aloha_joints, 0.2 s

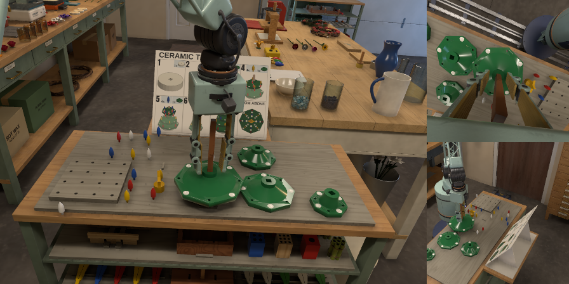R joints 46 16 121 0 43 119, 429 -416 113, 0 0 -100, -24 97 0, 54. Torso joints 5. Camera -282 -390 613, 85 -3 -52, 0 -100 6
[0.808, 0.279, 2.113, 0.005, 0.748, 2.085, 0.31, 0.005]

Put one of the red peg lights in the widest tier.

[0.817, 0.254, 2.112, 0.000, 0.783, 2.097, 0.31, 0.005]
